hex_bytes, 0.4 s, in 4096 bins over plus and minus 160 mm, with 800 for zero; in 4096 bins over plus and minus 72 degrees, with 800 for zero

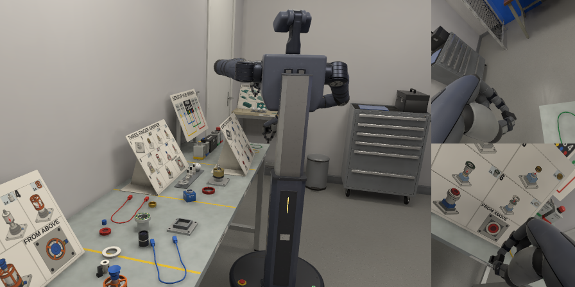R 333 501 1985, 0 100 0, -94 0 33, 1, tips 15 35 123, 16 58 124, 7 45 63, -10 43 56, -22 42 51. L 281 264 2325, 0 100 -1, -99 0 -12, 1, tips 17 -35 124, 16 -57 125, 6 -45 63, -10 -43 55, -22 -42 51. Base. Camera 632, 1 26 96, 100 -2 0

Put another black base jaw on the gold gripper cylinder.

800800800800800800FFF800800800800800800800800800800800800800800800800800800800800800FF77F07FF80180080080080080080080080080080080080023682F790
